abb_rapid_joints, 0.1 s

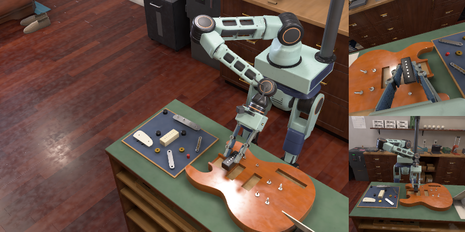R joints 43 80 74 135 -140 78 -76, 539 113 948, 70 0 -71, 0 -100 0, 34. Torso joints 431. Base. Camera 1390 715 2097, -51 -54 -67, -68 73 -7
MoveAbsJ [43.1,80.1,74.1,134.8,-140.2,77.7,-76.3], vmax, fine, tool0;
g_MoveTo 34.2;
Set_torso [430.6];
Set_base [0.0,0.0,0.0];

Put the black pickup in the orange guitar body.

MoveAbsJ [34.5,81.4,75.2,130.9,-138.1,82.4,-73.7], vmax, fine, tool0;
g_MoveTo 24.1;
Set_torso [427.2];
Set_base [-0.1,-0.1,0.0];
